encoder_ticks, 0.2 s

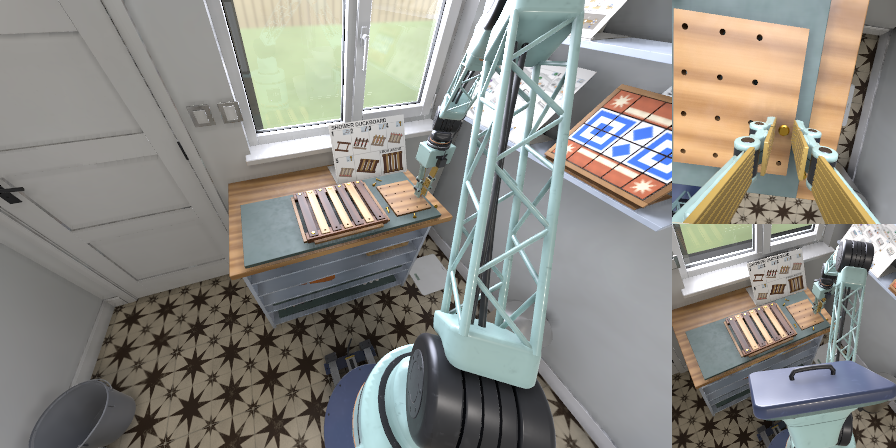R joints 34 48 94 0 38 -34, 726 -469 64, 0 0 -100, 0 -100 0, 25. Torso joints 160. Camera 55 185 749, 64 -21 -74, -32 -95 0
2435,2598,3116,2049,2477,1659,25,160

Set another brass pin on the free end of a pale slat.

2435,2598,3116,2049,2477,1659,0,160
